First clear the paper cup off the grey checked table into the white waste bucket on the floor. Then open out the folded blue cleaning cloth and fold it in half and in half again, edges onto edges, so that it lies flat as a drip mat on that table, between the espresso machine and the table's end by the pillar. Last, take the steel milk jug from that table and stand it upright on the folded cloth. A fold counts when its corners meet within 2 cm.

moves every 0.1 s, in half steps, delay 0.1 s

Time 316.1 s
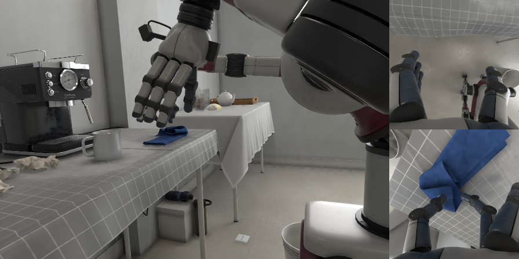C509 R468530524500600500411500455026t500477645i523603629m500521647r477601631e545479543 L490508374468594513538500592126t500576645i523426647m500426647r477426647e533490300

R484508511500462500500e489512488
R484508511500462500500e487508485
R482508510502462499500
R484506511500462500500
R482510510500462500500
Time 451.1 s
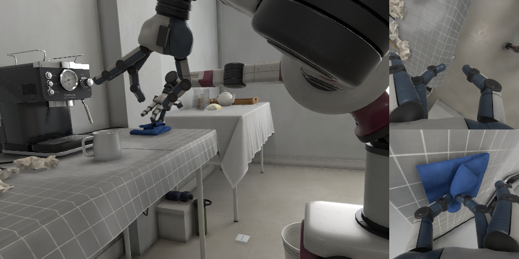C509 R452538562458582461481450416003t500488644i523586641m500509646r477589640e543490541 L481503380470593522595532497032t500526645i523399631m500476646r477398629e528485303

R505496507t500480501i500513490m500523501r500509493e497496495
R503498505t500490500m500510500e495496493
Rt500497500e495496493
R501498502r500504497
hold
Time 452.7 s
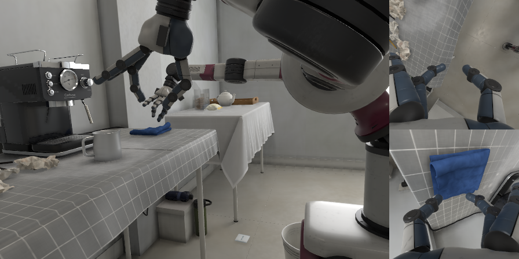C509 R455529568460586470476458412045t500468645i523603629m500531646r477603629e545485543 L481503380470593522595532497032t500526645i523399631m500476646r477398629e528485303

R500454483526508492500e535472537
R498454470527508494500e523466523
R498458465527508494500
R490466461527510494500
R481476455527510494500
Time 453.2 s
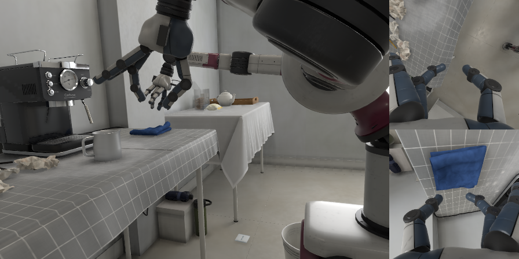C509 R455518563464593494468481407045t500468645i523603629m500531646r477603629e553477551 L482503381470593522595532497032t500526645i523399631m500476646r477398629e528485303

R477484455524508496500
R480490463519506496500
R488496479
R495498493504500499500
R500500500
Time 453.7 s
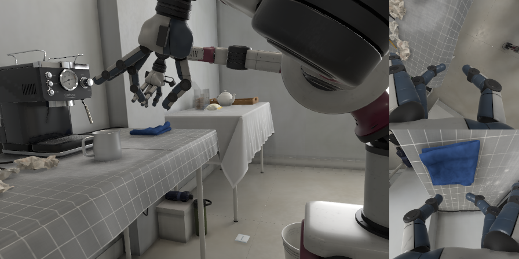C509 R451515554468594511462498408045t500468645i523603629m500531646r477603629e548471544 L481503380470593522595532497032t500526645i523399631m500476646r477398629e528485303

hold
R497506499
R483528504501498504500
R467554508503498508500
R455572512503496512500e478548486
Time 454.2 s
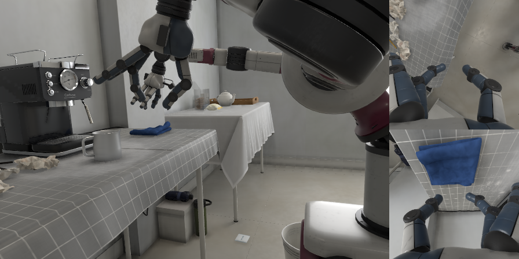C509 R448518555466593512463498407045t500468645i523603629m500531646r477603629e547472544 L482503380470593522595532497032t500526645i523399631m500476646r477398629e528485303

R454576510505496514500e478554486
R465570505504496509500
R476558497503498505500
R484544491502500503500
R490534485
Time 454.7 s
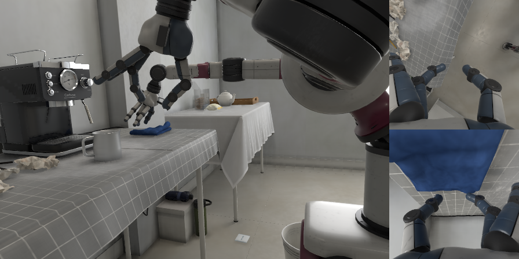C509 R439536556459590513465498406045t500468645i523603629m500531646r477603629e542484539 L481503380470593522595532497032t500526645i523399631m500476646r477398629e528485303

R491522480
R490510475
R491500477
R493490478
R498472487
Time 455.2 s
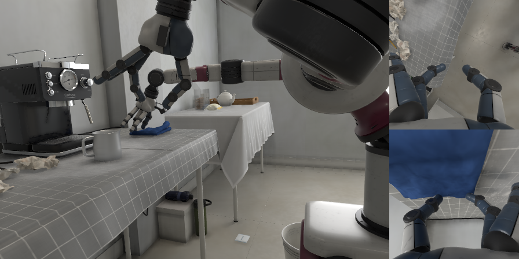C509 R437539551459590514465498406045t500468645i523603629m500531646r477603629e540486536 L481503380470593522595532497032t500526645i523399631m500476646r477398629e528485303

R509454499499500498500
R532442515497502495500
R553440524497504492500e536468548
R555446528497504492500
R546458524495504493500
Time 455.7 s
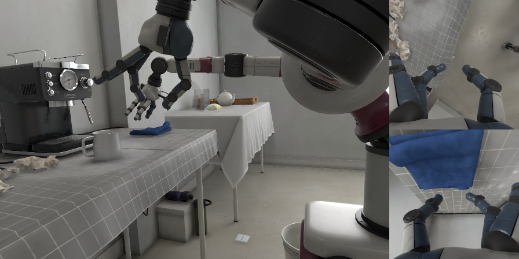C509 R444526553462591513463498407045t500468645i523603629m500531646r477603629e544479541 L481503380470593522595532497032t500526645i523399631m500476646r477398629e528485303

R526478514
R511492505
hold
R500500500
R499502498501500497500
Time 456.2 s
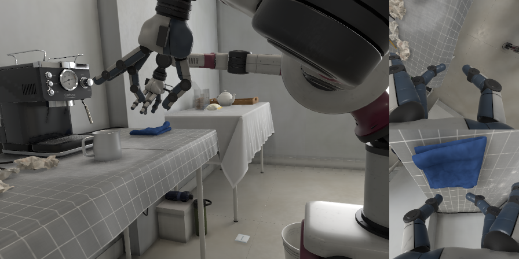C509 R449522555464593512462498407045t500468645i523603629m500531646r477603629e549476546 L481503381470593522595532497032t500526645i523399631m500476646r477398629e528485303

R498522497498500494500
R495544493496500491500
R493564493495500486500
R492570491494500485500
R493562493494500487500
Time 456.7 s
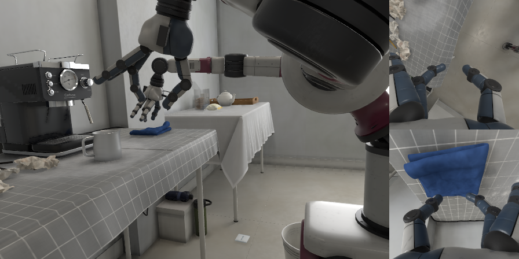C509 R448532554472596509462498407045t500468645i523603629m500531646r477603629e544479542 L481503381470593522595532497032t500526645i523399631m500476646r477398629e528485303

R498546497497500492500
R499524498
hold
R499500498500500500500
hold
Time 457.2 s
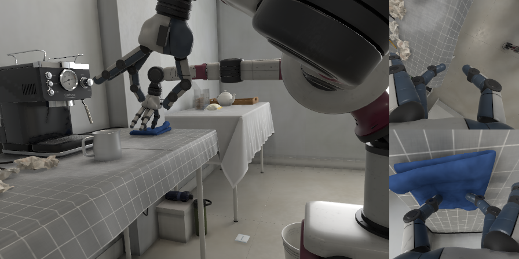C509 R447540553477597507462498408045t500468645i523603629m500531646r477603629e539485534 L481503380470593522595532497032t500526645i523399631m500476646r477398629e528485303

hold
R500502500
R500506500
R500508500
R498508501
R500508500
R500510500t500499500
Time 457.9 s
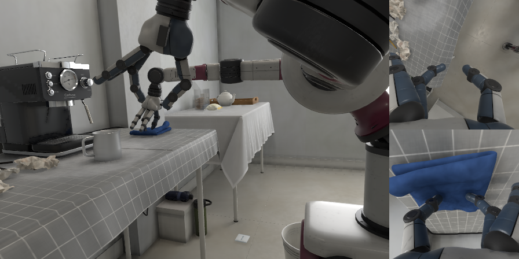C509 R447542553477597507462498408045t500468645i523603629m500531646r477603629e539485534 L481503380470593522595532497032t500526645i523399631m500476646r477398629e528485303

R501512502
R500500500m500500501
hold
hold
Rt500499501
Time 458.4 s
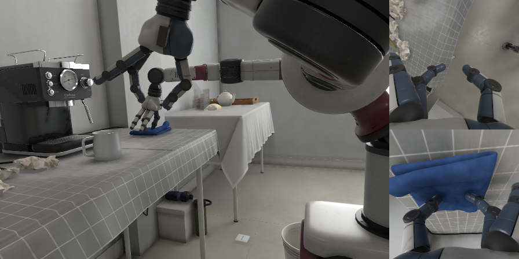C509 R447542553477597507462498408045t500468645i523603629m500531647r477603629e539485534 L481503380470593522595532497032t500526645i523399631m500476646r477398629e528485303

hold
hold
R494504499501500502500m500501500
R488504496502500506500
R481506494503500512500t500499500
R475506493506500515500
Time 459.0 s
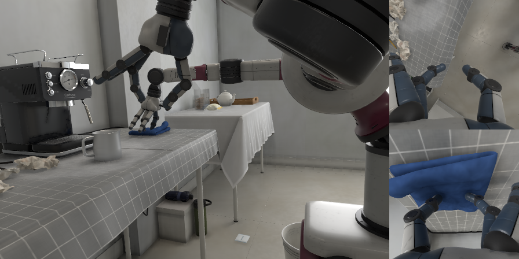C509 R446542552474596509462498408045t500467645i523603629m500530647r477603629e539485534 L481503380470593522595532497032t500526645i523399631m500476646r477398629e528485303

R472504490506500515500
R472504490506500515500m500502500
R472506490506500515500
R472504490506500515500m500503500
R469506487504500517500
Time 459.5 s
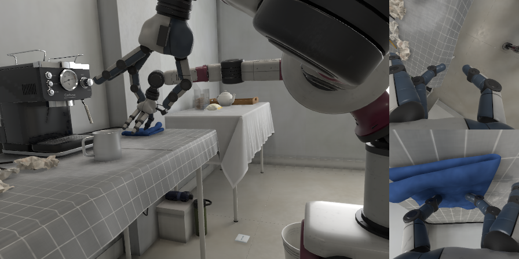C509 R439542550461591514462498408045t500467645i523603629m500530646r477603629e540485536 L482503380470593522595532497032t500526645i523399631m500476646r477398629e528485303

R467506487505500518500
R465504488507500517500
R461506486506498515500t500501500m500502501
R458506485506498515500
R457506483507500517500m500502501
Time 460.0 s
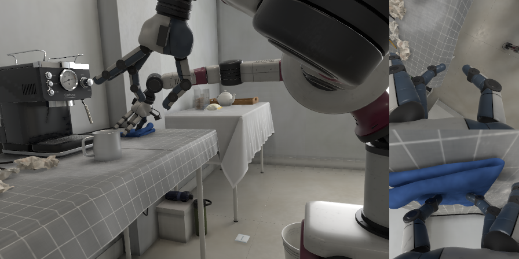C509 R430542547450585518462498407046t500467645i523603629m500531646r477603629e539487534 L481503380470593522595532497032t500526645i523399631m500476646r477398629e528485303

R457506483506500515500
R459506487505500514500
R474504491504500509500
R489504495
R497504499
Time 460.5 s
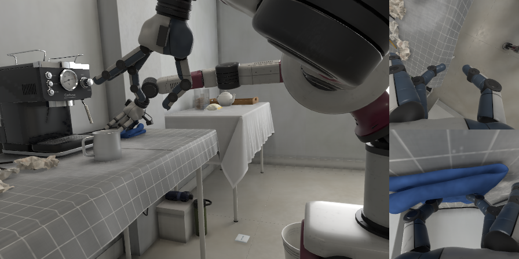C509 R421542544440577523463498407046t500468645i523603629m500531647r477603629e535490525 L481503380470593522595532497032t500526645i523399631m500476646r477398629e528485303

hold
R499500498
R505478497m500501500
R511454495t500499500e514472531
R517436493499498498500e518464534
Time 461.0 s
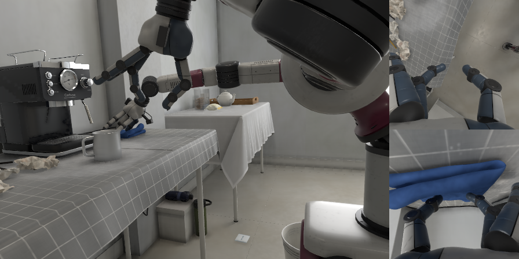C509 R421539543440577523463498407046t500468645i523603629m500532647r477603629e535489526 L481503381470593522595532497032t500526645i523399631m500476646r477398629e528485303

R517430486498496497500m500499500
R520424476497490492500
R526420467498486487500
R526426467498484487500
R521442474499486488500
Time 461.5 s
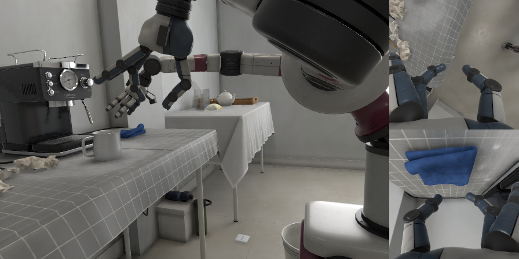C509 R426522538443580518469499405047t500467645i523603629m500532647r477603629e539477532 L481503381470593522595532497032t500526645i523399631m500476646r477398629e528485303

R511468485
hold
R500500500499500498500
hold
R500500500
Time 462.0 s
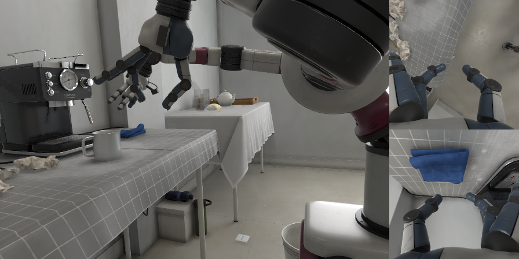C509 R429514535446583514474500403046t500467645i523603629m500531647r477603629e540472532 L481503381470593522595532497032t500526645i523399631m500476646r477398629e528485303

hold
Rt500494502i500496503m500506501r500496503
Rt500480504i500487510m500517503r500487510
Rt500466502i500478515m500532502r500478515
Rt500466499i500476514m500532499r500476514
Rt500472496m500523497
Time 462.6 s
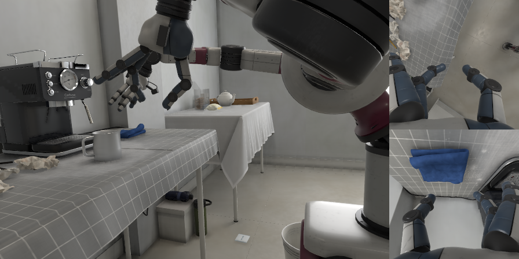C509 R429514535446583514474500403078t500452649i523592637m500547650r477592637e540472532 L481503380470593522595532497032t500526645i523399631m500476646r477398629e528485303

Rt500485497m500515497
Rt500492498i500496502m500508498r500496502
hold
R502500496500498500500t500502499i500494501m500496500r500494501
R515496473499490503500t500509499i500494500e516498528
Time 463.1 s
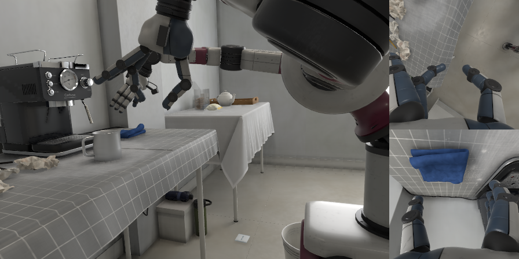C509 R429514535446583514474500403126t500425646i523575646m500573647r477574646e540472532 L481503380470593522595532497032t500526645i523399631m500476646r477398629e528485303

R533492446499482503500t500507500m500496500r500495500e533492548
R547488424501474504500t500503499i500496499m500496499r500496499e539486553
R551488412501468504500t500501500i500496500r500496500e536486546
R552488406499464506500t500502500m500496500r500497500
R550490403498464504500t500505502i500497501m500498501r500497501
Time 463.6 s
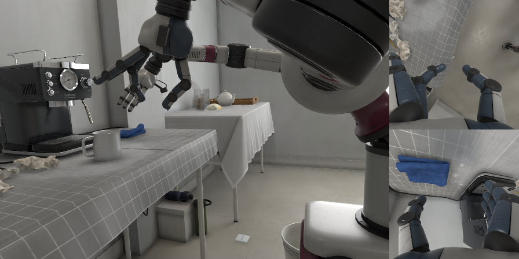C509 R439511517441581503495500400115t500433645i523565647m500566647r477566647e547470542 L481503380470593522595532497032t500526645i523399631m500476646r477398629e528485303

R541496401497464502500t500501500i500499500m500499500r500499500
R530500399498464501500t500503501i500497501m500497501r500498501e497506499
R521504400499464503500t500510502i500494501m500493501r500494501e490512492
R513508402498464504500t500501500i500499500m500499500r500499500e481512484
R505510402497466502500t500505500i500497500m500498500r500498500e476514475
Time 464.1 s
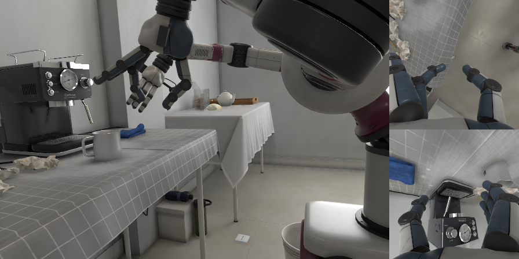C509 R447510494440579486524500403107t500437647i523562647m500562647r477563648e549469545 L481503381470593522595532497032t500526645i523399631m500476646r477398629e528485303

R501512402498466501500t500495498i500503499m500504499r500503499e470518467
R496512403498466501500i500503499m500503499e468520461
R496512406498468501500e469520458
R497512417498472501500e470520460
R496510435499478503500
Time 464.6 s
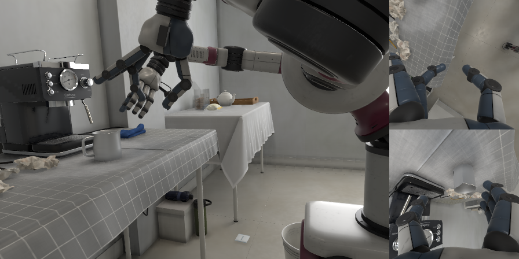C509 R448514465447578466554500416110t500435645i523563647m500564647r477563647e542473535 L481503380470593522595532497032t500526645i523399631m500476646r477398629e528484303

R498506462
R501500487498496501500
hold
hold
hold
